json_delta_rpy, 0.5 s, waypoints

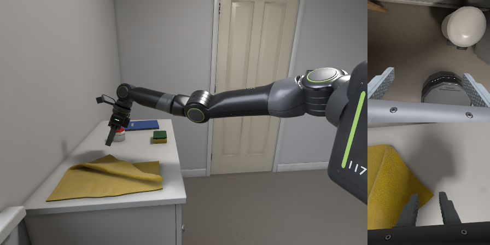R 724 -539 1017, 40 10 -91, 8 -99 -7, 33. L 641 234 894, 0 0 -100, 0 -100 0, 110. Camera 515 220 1328, -11 -95 -30, -99 12 1

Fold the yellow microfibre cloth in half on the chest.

{"right": {"position": {"x": 6.7, "y": 4.7, "z": -49.1}, "rotation": {"roll": -0.3, "pitch": 0.1, "yaw": -5.3}}, "left": {"position": {"x": 0.1, "y": -0.2, "z": 0.0}, "rotation": {"roll": -0.1, "pitch": -0.1, "yaw": 0.0}}}
